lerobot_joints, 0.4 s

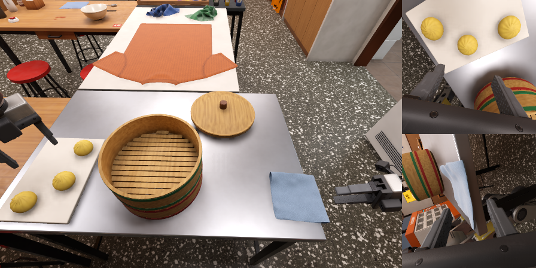R joints 49 64 -102 52 -8 82 -52, 340 -373 807, 3 91 -41, 0 -41 -91, 55. L joints 92 84 -100 113 87 -83 -100, 357 395 962, -1 0 -100, 78 -63 0, 74. Torso joints 455. Base. Head 2 50. Camera 117 3 1323, 64 2 -77, 3 -100 0
{"right_j1.pos": 48.6, "right_j2.pos": 63.8, "right_j3.pos": -102.4, "right_j4.pos": 51.7, "right_j5.pos": -7.7, "right_j6.pos": 82.4, "right_j7.pos": -52.2, "right_grip.pos": 50, "left_j1.pos": 92.2, "left_j2.pos": 84.4, "left_j3.pos": -99.8, "left_j4.pos": 113.2, "left_j5.pos": 87.4, "left_j6.pos": -83.1, "left_j7.pos": -100.1, "left_grip.pos": 67, "t1.pos": 454.9, "forward.pos": 0.0, "left.pos": 0.0, "turn_left.pos": 0.0, "pan.pos": 2.0, "tilt.pos": 50.1}

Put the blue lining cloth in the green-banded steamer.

{"right_j1.pos": 47.9, "right_j2.pos": 63.2, "right_j3.pos": -102.1, "right_j4.pos": 52.9, "right_j5.pos": -7.3, "right_j6.pos": 81.0, "right_j7.pos": -52.2, "right_grip.pos": 53, "left_j1.pos": 92.2, "left_j2.pos": 84.4, "left_j3.pos": -99.8, "left_j4.pos": 113.2, "left_j5.pos": 87.4, "left_j6.pos": -83.1, "left_j7.pos": -100.1, "left_grip.pos": 67, "t1.pos": 454.9, "forward.pos": 0.2, "left.pos": 0.1, "turn_left.pos": 0.0, "pan.pos": 2.0, "tilt.pos": 50.1}
